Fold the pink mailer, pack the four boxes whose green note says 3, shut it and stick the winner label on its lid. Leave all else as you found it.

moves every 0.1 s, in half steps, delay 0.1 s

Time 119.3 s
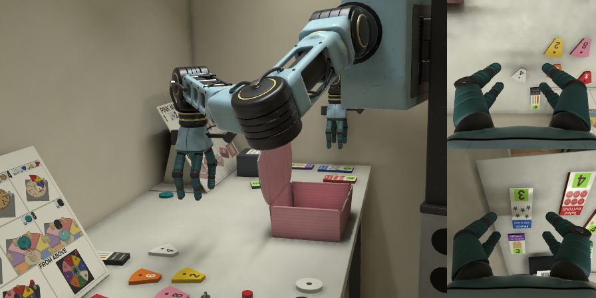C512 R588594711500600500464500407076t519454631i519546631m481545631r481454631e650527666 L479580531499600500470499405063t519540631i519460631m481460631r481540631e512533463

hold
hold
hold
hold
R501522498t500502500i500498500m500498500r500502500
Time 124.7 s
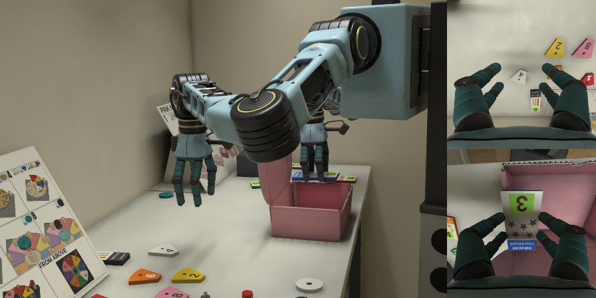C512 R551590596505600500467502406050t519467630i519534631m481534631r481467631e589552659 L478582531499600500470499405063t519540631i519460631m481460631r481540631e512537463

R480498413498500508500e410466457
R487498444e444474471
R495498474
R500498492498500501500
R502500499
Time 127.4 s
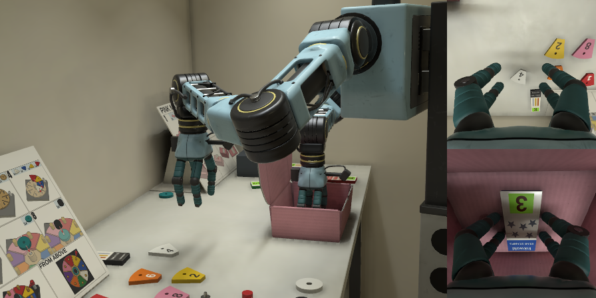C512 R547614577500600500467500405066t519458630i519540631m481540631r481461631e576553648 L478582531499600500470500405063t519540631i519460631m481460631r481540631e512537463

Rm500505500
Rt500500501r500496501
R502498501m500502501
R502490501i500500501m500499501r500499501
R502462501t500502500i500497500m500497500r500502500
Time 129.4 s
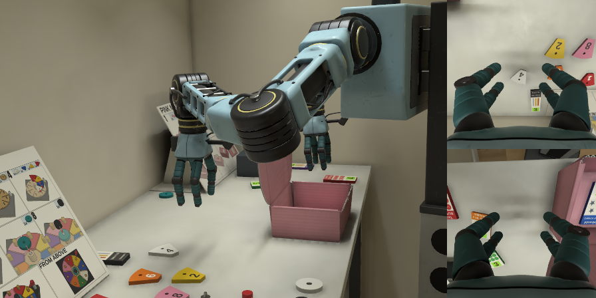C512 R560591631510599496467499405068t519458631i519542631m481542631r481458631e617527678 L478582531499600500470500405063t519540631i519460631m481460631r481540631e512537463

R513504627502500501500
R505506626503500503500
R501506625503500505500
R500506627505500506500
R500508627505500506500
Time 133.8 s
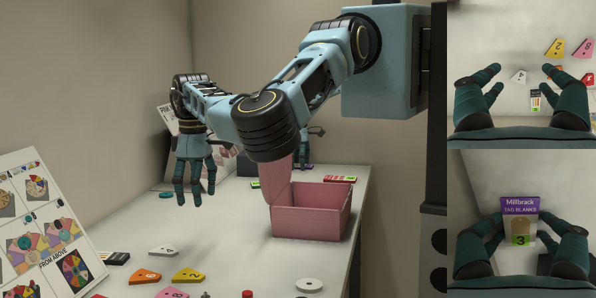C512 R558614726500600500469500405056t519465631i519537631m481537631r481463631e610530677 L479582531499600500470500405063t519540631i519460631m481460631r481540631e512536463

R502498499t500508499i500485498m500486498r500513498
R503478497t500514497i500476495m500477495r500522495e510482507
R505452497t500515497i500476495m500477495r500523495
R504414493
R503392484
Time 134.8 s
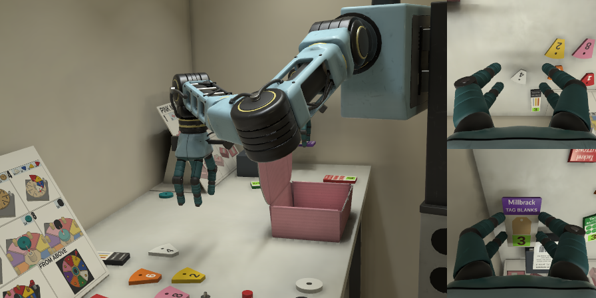C512 R559591716501600501469501405050t519468631i519533631m481533631r481467631e624519679 L479582531499600500470499405063t519540631i519460631m481460631r481540631e512537463

R508498365495500494500
R511500364496500493500
R511502364496500493500
R509502363495500494500
R509502363495500494500
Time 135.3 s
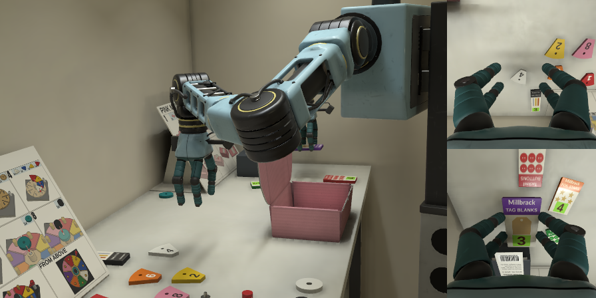C512 R560590688505600500468502405050t519468631i519533631m481533631r481467631e632517678 L479582531499600500470499405063t519540631i519460631m481460631r481540631e512537463

R509500363495500494500
R509498363495500494500e478508504
R507498362495500494500
R507498362495500494500
R501500363
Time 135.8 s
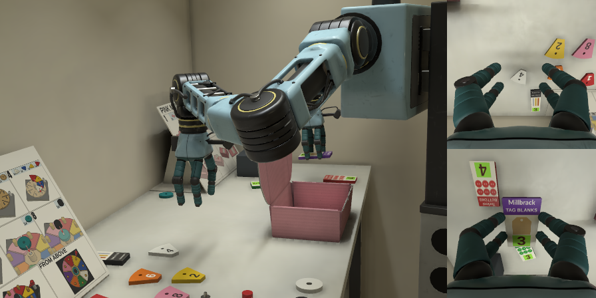C512 R562590658509600498468501405050t519468631i519533631m481533631r481467631e630518678 L479582531499600500470499405063t519540631i519460631m481460631r481540631e512537463

R494500363
R485500364
R479500367499502502500
R472500367500502506500
R470498366502500509500e380554467
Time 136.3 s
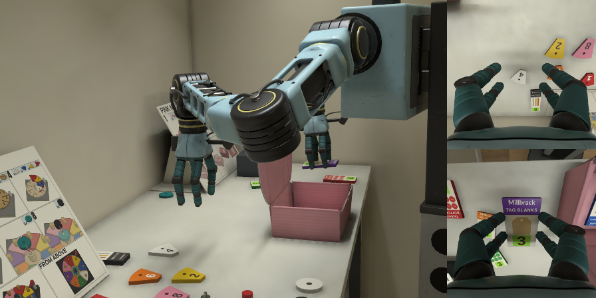C512 R560591629510599498468501405050t519468631i519533631m481533631r481467631e614528678 L479582531499600500470499405063t519540631i519460631m481460631r481540631e512537463

R468496368502500509500
R467494370502500509500
R469494370500500508500
R471494373500500508500
R471496379500500508500
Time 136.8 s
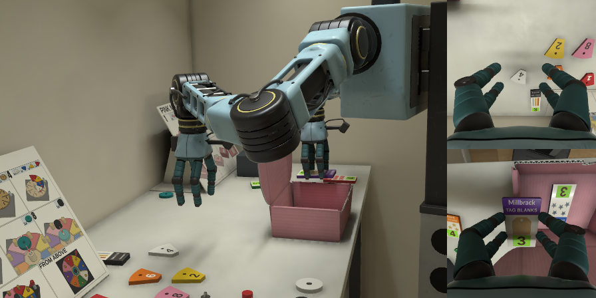C512 R552590600505600500468501405050t519468631i519533631m481533631r481467631e587540667 L478582531499600500470499405063t519540631i519460631m481460631r481540631e512537463

R474498388500500508500
R482500418500500506500
R492500450
R498500479
hold
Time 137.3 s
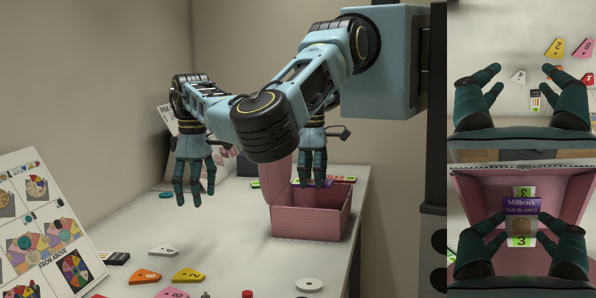C512 R547590578501600501467501405050t519468631i519533631m481533631r481467631e570545650 L478582531499600500470500405063t519540631i519460631m481460631r481540631e512537463

hold
R502500501
hold
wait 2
R503500503
hold
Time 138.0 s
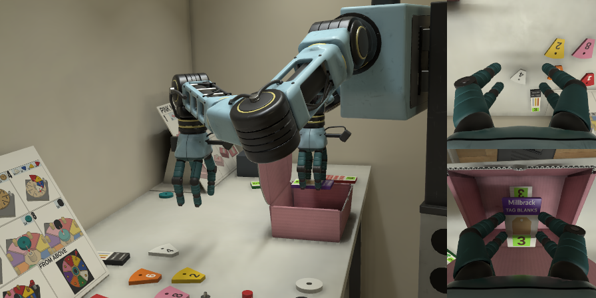C512 R547590577500600500467500405050t519468631i519533631m481533631r481467631e570546649 L478582531499600500470500405063t519540631i519460631m481460631r481540631e512537463

R503500503
hold
R504500501
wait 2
R502522501
R502546501
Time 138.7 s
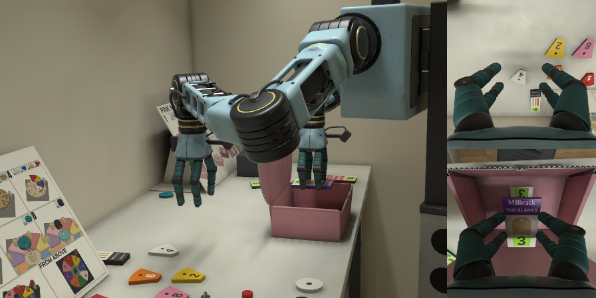C512 R547590578500600500467500405050t519468631i519533631m481533631r481467631e570546650 L478582531499600500470500405063t519540631i519460631m481460631r481540631e512537463

R504578501
R504596501
R503588503
R501566502499500502500t500511498i500483496m500483496r500516496
R502540501t500504499i500494499m500494499r500506499
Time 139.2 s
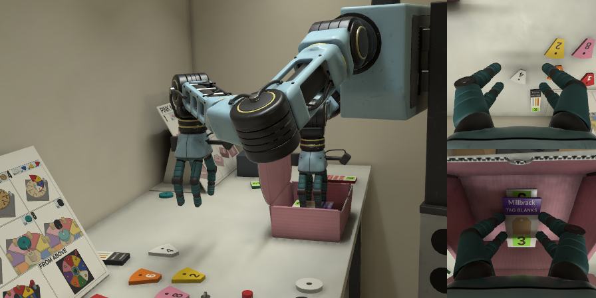C512 R547606578501600501467501405050t519468631i519533631m481533631r481467631e573550649 L478582531499600500470500405063t519540631i519460631m481460631r481540631e512537463

R502522501t500499500i500501500m500501500r500499500
Rt500497500i500503500m500503500r500497500
R502502501t500495500i500505500m500505500r500495500
Rt500491500i500508500m500508500r500492500
Rt500493500i500506500
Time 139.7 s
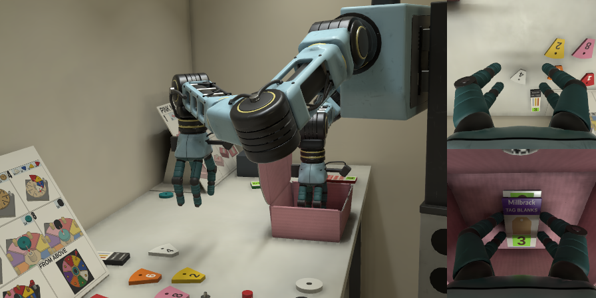C512 R547611578500600500467500405057t519464631i519537631m481536631r481464631e575551649 L478582531499600500470500405063t519540631i519460631m481460631r481540631e512537463

Rt500496500i500503500m500504500r500496500
Rm500501500
R502492501
R502480501
R502448501
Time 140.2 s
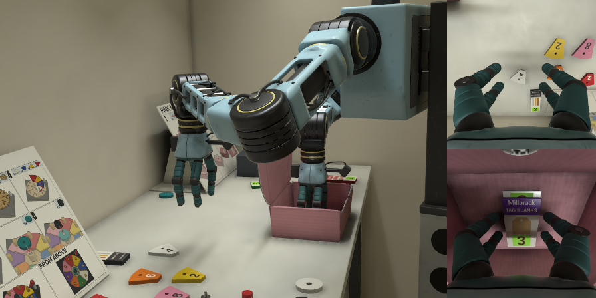C512 R547611578500600500467500405068t519458631i519542631m481542631r481458631e575551649 L478582531499600500470500405063t519540631i519460631m481460631r481540631e512537463

R503418505
R511404528501498498500e493462531
R520410554499494498500
R529438586497492495500
R533466610498488493500
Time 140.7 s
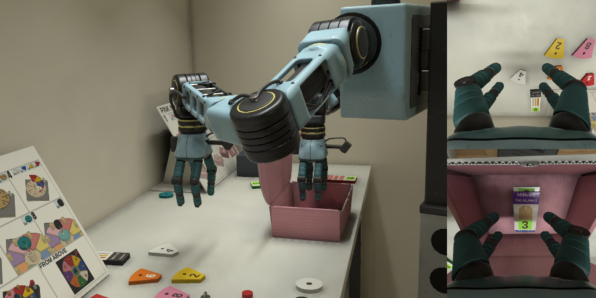C512 R548595581500600500469500405068t519458631i519542631m481542631r481458631e574546654 L478582531499600500470500405063t519540631i519460631m481460631r481540631e512536463

R535488623498488491500
R534496627498486491500
R534498627498486491500
R534496627498486491500
R536496627498486491500
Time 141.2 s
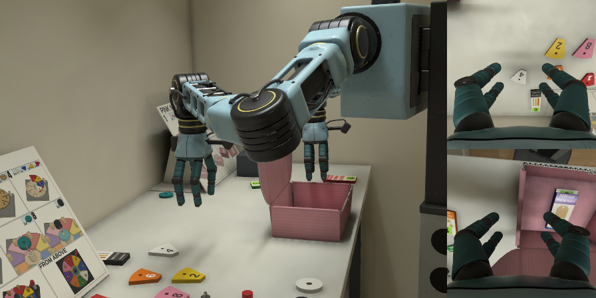C512 R555591607505600497478499403068t519458631i519542631m481542631r481458631e594535672 L478582531499600500470500405063t519540631i519460631m481460631r481540631e512536463

R533498628498488493500t500498500i500502500m500502500r500498500
R521500627499488496500
R501504623499486498500
R472506617502486501500
R445508609503488503500
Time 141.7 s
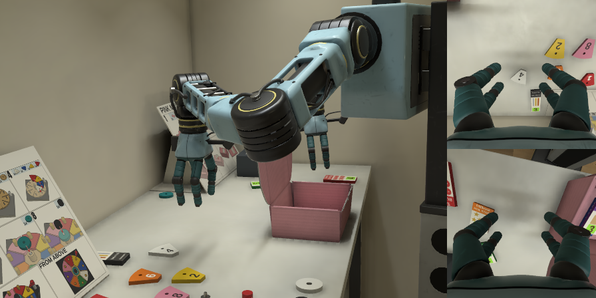C512 R560591634510599496488497401071t519456631i519543631m481544631r481457631e618524679 L479582531499600500470500405063t519540631i519460631m481460631r481540631e512536463

R423510598504488507500
R413510589504488509500
R409512584504488509500e448502501
R409512584505490510500e444506498
R410514580505490512500e443508496
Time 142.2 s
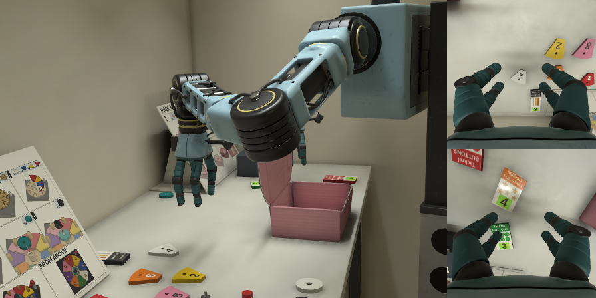C512 R544593656506600497497497400072t519456631i519544631m481544631r481456631e613524679 L478582531499600500470500405063t519540631i519460631m481460631r481540631e512536463

R419514572505490512500e446510493
R437510552
R459506532505496506500
R480502513
R493500504
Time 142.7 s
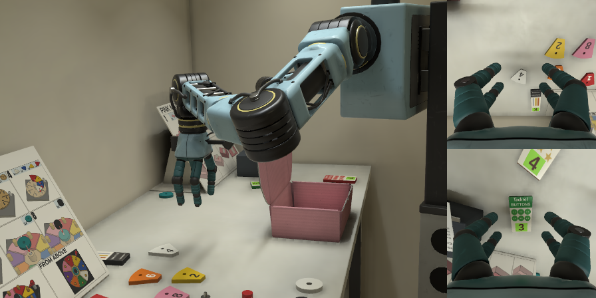C512 R528596671501600499504499400072t519456631i519544631m481544631r481456631e603525678 L478582531499600500470499405063t519540631i519460631m481460631r481540631e512536463

hold
hold
hold
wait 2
R501500496
hold
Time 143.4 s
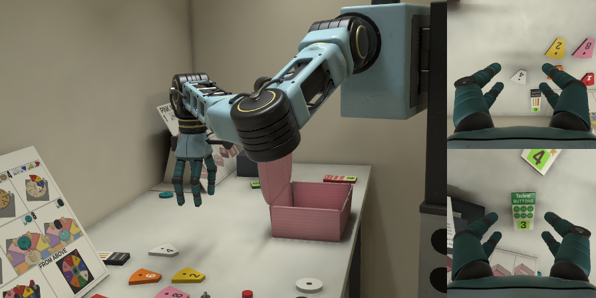C512 R527596671500600501504501400072t519456631i519544631m481544631r481456631e602525678 L478582531499600500470500405063t519540631i519460631m481460631r481540631e512536463

hold
hold
R501520498
R497544495
R495570494500498500500
R496584493
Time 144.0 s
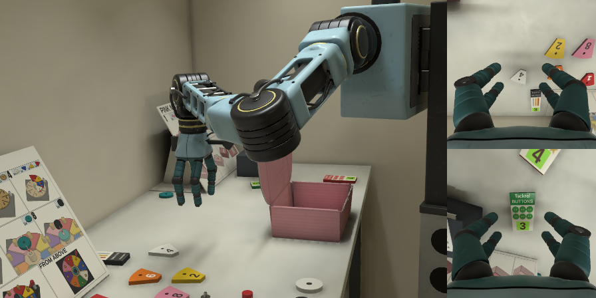C512 R526599671500600500504500400072t519456631i519544631m481544631r481456631e601527677 L479582531499600500470500405063t519540631i519460631m481460631r481540631e512536463

R497576495
R499558498
R501534498
R502518499
R503506497499500502500
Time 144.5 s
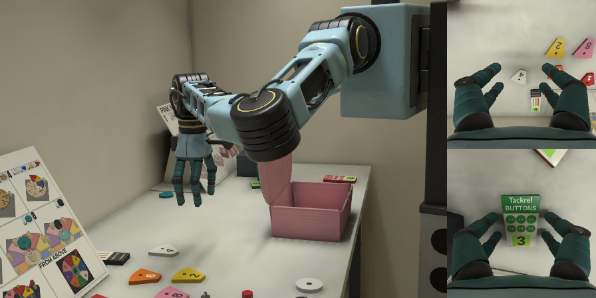C512 R525614670500600500505500400072t519456631i519544631m481544631r481456631e597533674 L478582531499600500470500405063t519540631i519460631m481460631r481540631e512536463

hold
R502502499
Rt500506500i500495500m500495500r500505500
hold
Rt500506500m500495500
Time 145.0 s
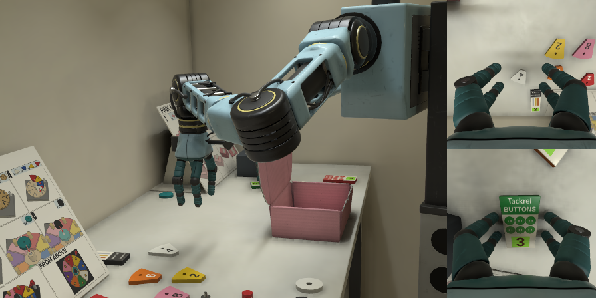C512 R525614669499600500505500400068t519458631i519542631m481542631r481457631e598533674 L479582531499600500470500405063t519540631i519460631m481460631r481540631e512536463

Rt500504500i500495500m500495500r500505500
Rt500509500i500490500m500490500r500511500
Rt500505500i500489500m500489500r500512500
Rt500505500i500495500m500495500r500505500
Rt500501500i500499500m500499500r500501500
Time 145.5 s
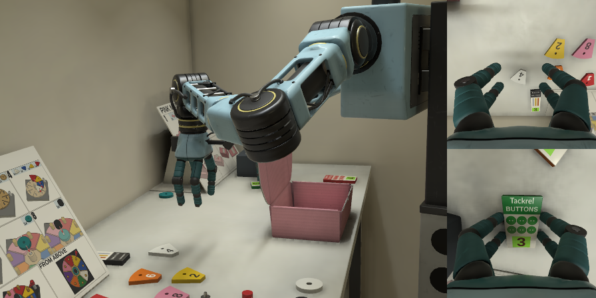C512 R525614669499600500505500400053t519466631i519535631m481534631r481465631e598533674 L479582531499600500470500405063t519540631i519460631m481460631r481540631e512536463

R504500501t500507500i500490499m500490499r500510499
R504484501t500513498i500481496m500481496r500519496
R504464499t500517496i500475494m500475494r500525494
R503430497
R508404494t500515497
R522392483501504498500t500514497r500522495e525454520
R539398468499506496500
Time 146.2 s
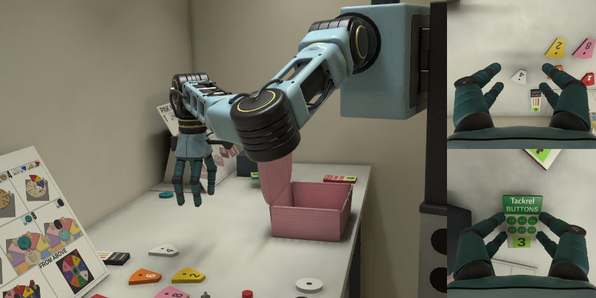C512 R526605669499600500505500400050t519469630i519534631m481533631r481467631e600529676 L478582531499600500470500405063t519540631i519460631m481460631r481540631e512536463

R561426447498510493500
R580456432496514491500
R596482422497516489500
R601492417495518488500
R603498411495518488500
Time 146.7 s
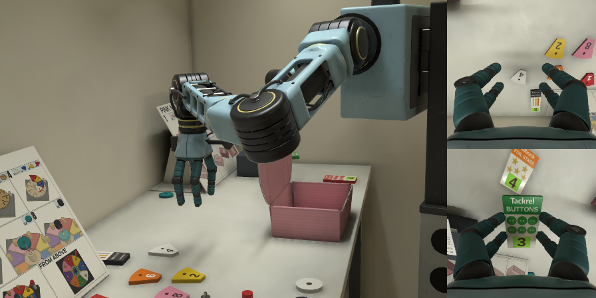C512 R539590658503600500497500400050t519468630i519534631m481533631r481467631e610523679 L478582531499600500470500405063t519540631i519460631m481460631r481540631e512537463

R598500408495518488500
R584502399496516491500
R563502391498516493500
R535500381499514498500e456524493
R510500374500512500500e426536491
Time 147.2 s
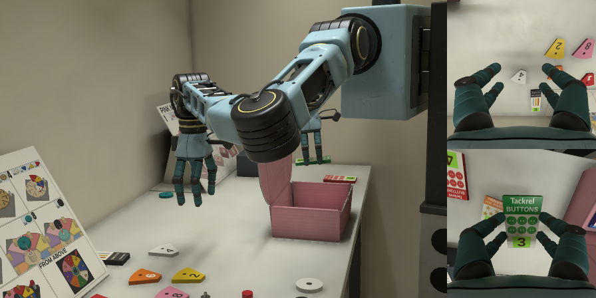C512 R558590638509600498484499401050t519468630i519534631m481533631r481467631e618524679 L479582531499600500470500405063t519540631i519460631m481460631r481540631e512537463

R488500371501510502500e399544483
R477500372501510504500
R472500375500510506500
R469500376502510509500
R467498376502510509500
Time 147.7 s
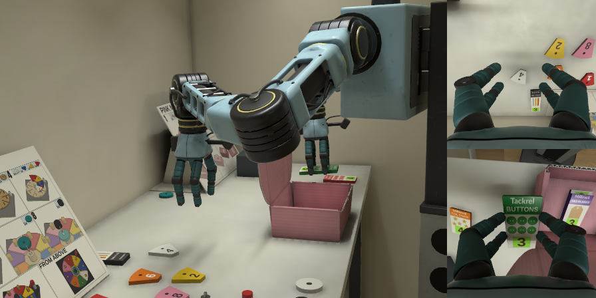C512 R556590611507600498475500403050t519468630i519534631m481533631r481467631e597533674 L478582531499600500470499405063t519540631i519460631m481460631r481540631e512537463

R466496373502508509500
R467494378502508509500
R470496387500508508500
R480498417500506506500
R490498449
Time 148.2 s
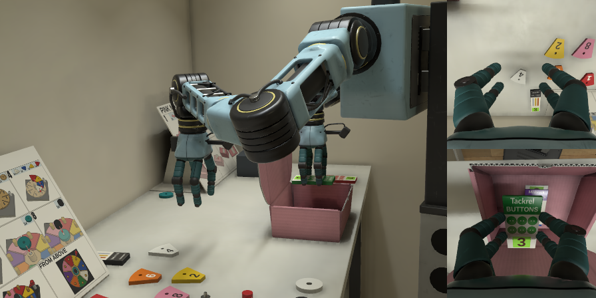C512 R548590584501600501469501405050t519468630i519534631m481533631r481467631e573543655 L478582531499600500470499405063t519540631i519460631m481460631r481540631e512537463

hold
R502500494
hold
hold
hold
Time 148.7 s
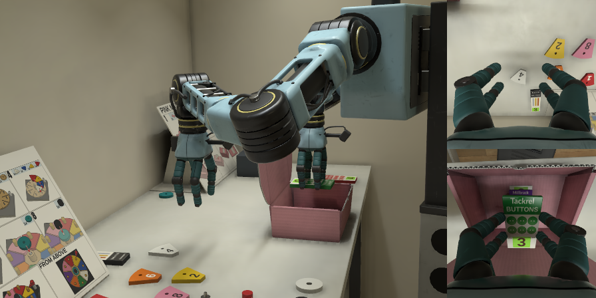C512 R547590577500600500467500406050t519468630i519534631m481533631r481467631e569544650 L478582531499600500470500405063t519540631i519460631m481460631r481540631e512537463

R504520501
R503544503
R503572503
R503584503t500513497i500478495m500478494r500520495
R504576501t500511498i500481496m500481496r500517496
